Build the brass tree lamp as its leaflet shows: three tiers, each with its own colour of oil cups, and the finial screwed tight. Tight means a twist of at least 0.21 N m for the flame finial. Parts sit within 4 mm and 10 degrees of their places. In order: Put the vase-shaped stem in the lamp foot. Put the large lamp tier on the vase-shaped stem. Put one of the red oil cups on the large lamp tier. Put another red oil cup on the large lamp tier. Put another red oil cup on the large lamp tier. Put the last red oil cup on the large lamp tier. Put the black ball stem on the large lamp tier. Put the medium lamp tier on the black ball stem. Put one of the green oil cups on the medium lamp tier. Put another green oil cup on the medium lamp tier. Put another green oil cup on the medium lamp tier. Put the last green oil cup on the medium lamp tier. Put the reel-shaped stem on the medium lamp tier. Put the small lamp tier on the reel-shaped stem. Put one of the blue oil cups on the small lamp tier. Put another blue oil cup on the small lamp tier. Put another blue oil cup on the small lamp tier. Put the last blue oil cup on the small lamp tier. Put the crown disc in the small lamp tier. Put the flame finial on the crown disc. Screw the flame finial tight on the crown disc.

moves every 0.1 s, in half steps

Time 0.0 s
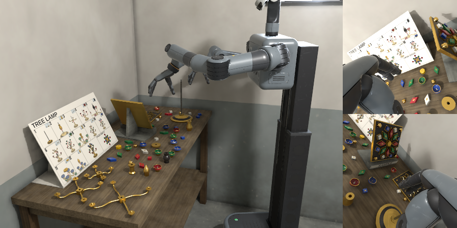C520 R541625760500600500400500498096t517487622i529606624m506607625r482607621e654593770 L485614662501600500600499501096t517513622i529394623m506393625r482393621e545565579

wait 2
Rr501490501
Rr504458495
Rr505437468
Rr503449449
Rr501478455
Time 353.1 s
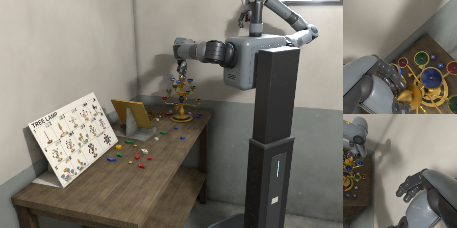C520 R616538772499600500436499577058t517510623i527584624m506584624r487540566e700549736 L514620789480590462474458413024t517474624i525433625m506434625r487460566e511564698

L498500499500500500500t502484495i499512497m500509496r500500497
L498500499t502483495m500509496
L500500496500524500500t503477492i499513496m500512495r500500497
L502500492499568502500t503476492i499514496r500500497
L503500490499600502500m500513495
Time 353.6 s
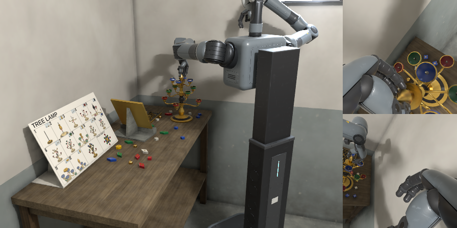C520 R616538772499600500436499577058t517510623i527584624m506584624r487540566e700549736 L514620789469590471447458426022t517472623i525434625m506435625r487460561e511564697

L502500487500610500500r500500497
L500500487500610500500
L498502486499610502500
L494502486497610501500m500513494r500499498
L491502486497610501500e520488513
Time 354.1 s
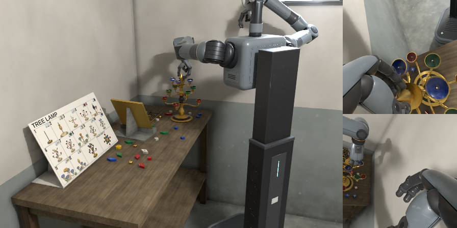C520 R616538772499600500436499577058t517510623i527584624m506584624r487540566e700549736 L515620788459591513409458507022t517472623i525434625m506435625r487459558e514565699

L490502488499612502500
L488502487499612502500r500499499
L485502490499610502500
L484502492498610504500
L486502493498586504500
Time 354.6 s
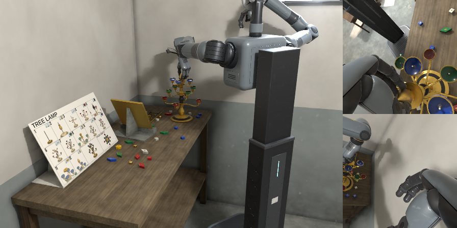C520 R617538772499600500436499577058t517510623i527584624m506584624r487540566e700549736 L514620787489590542458458580021t519472623i525434625m506435625r487458557e518563701

L488502496499542502500
L492502498499512502500t499477492r500499499
hold
L496500498500500500500
hold
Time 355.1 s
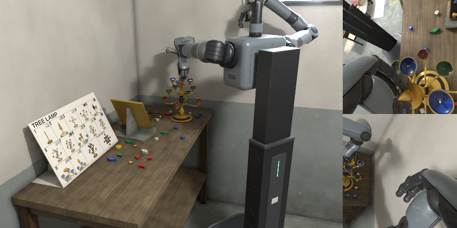C520 R616538772499600500436499577058t517510623i527584624m506584624r487540566e700549736 L514620787493590542466458584021t519472623i525434625m506435625r486457556e519563702

hold
Lt498477492
hold
L498500499500500500500
hold
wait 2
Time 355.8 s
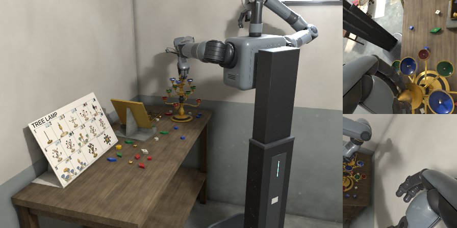C520 R616538772499600500436499577058t517510623i527584624m506584624r487540566e700549736 L514620787494590542465458584021t519472623i525434625m506435625r486457556e519563702

L500500500500500500500t497477492
hold
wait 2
Lt497483495i499511497m500509496
L498500499t499494499i500504499m500503499
L498498499501504503500t500501500i500499500m500499500
